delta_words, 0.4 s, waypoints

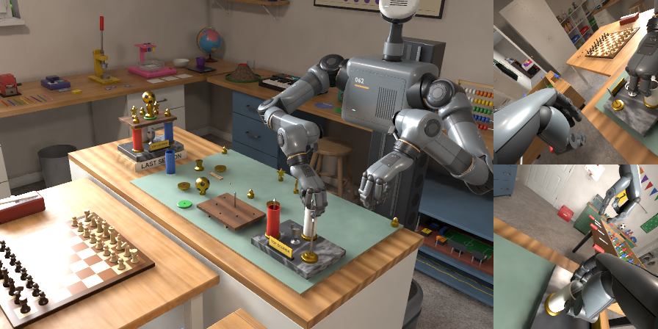R 207 666 1188, 0 100 -4, 49 -3 -87, 30, tips 17 23 123, 26 70 124, 6 70 124, -13 42 57. L 336 548 1021, 0 100 0, 89 0 46, 20, tips 17 -29 123, 25 -65 125, 6 -65 124, -13 -40 67. Base. Camera 799, 1 40 91, 100 -2 0

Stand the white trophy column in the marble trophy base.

R down 5 close 15t501504499i500497499m500497499r500499500 L right 0t500501500i500500500m500501500r500500500 B500500500
